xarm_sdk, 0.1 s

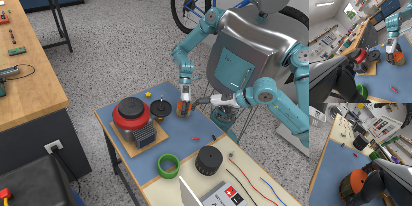R 389 -50 48, 4 5 -100, 64 77 7, 76, tips 16 1 125, 21 95 127, 4 88 125. L 461 162 249, 6 -8 -99, -61 78 -10, 96, tips 15 34 109, 21 -126 110, 4 -127 112. Base. Camera 965 438 846, -42 -55 -72, -82 57 4
right.set_servo_cartesian([388.8, -49.7, 48.1, 176.2, 0.1, 140.3])
right.set_gripper_position(671)
right.move_thumb(15.6, 0.7, 125.0)
right.move_index(21.2, 95.1, 127.3)
right.move_middle(3.9, 87.8, 125.3)
left.set_servo_cartesian([461.1, 162.3, 249.4, -174.2, -0.2, -142.1])
left.set_gripper_position(850)
left.move_thumb(15.1, 33.9, 108.6)
left.move_index(21.1, -126.2, 110.1)
left.move_middle(3.9, -126.9, 111.9)
base.move(0.0, 0.0, 0.0)

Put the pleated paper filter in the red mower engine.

right.set_servo_cartesian([389.1, -49.6, 80.0, 176.1, 0.1, 140.6])
right.set_gripper_position(538)
right.move_thumb(15.4, 12.8, 125.6)
right.move_index(21.0, 91.6, 128.0)
right.move_middle(4.1, 79.6, 124.4)
left.set_servo_cartesian([494.5, 163.5, 227.9, -174.0, 0.0, -138.1])
left.move_thumb(15.2, 23.2, 116.8)
left.move_index(21.1, -114.6, 119.2)
left.move_middle(3.9, -113.6, 121.4)
base.move(0.0, 0.1, 0.0)
